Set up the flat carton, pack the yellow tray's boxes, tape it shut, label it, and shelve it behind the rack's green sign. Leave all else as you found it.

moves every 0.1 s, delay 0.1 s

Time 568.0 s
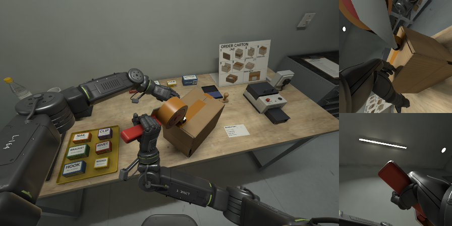C548 R477571315449462577561421501000t516542592i518530568m504526568r493520566l486528579e556623264 L501613369536585538412517544073t513503604i518418605m503418605r489418603l477418589e424564306 E500549

hold
R501497500499501501500
hold
hold
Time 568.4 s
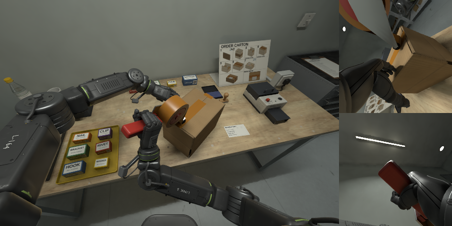C548 R478570316450462578563422503000t516542592i518530568m504526568r493520566l485527579e556623264 L501613369536585538412517544073t513503604i518418606m503418605r489418603l477418589e424564306 E500549

hold
R500500500499499499500
R500500500497498498500
R499500500495497497500 Li505512501
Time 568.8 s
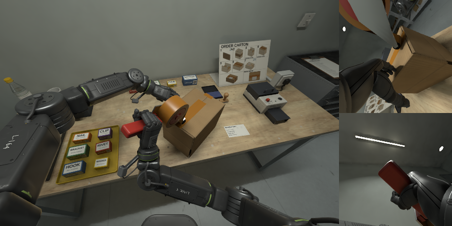C548 R478570316449463578562422504000t516542592i518530568m504526568r493520566l485527579e556623264 L501613369536585538412517544073t513503604i518418606m503418605r489418603l477418589e424564306 E500549

R499500500493497496500
R498500500492496496500
R497500500492496495500e502503491
R496500499492496495500
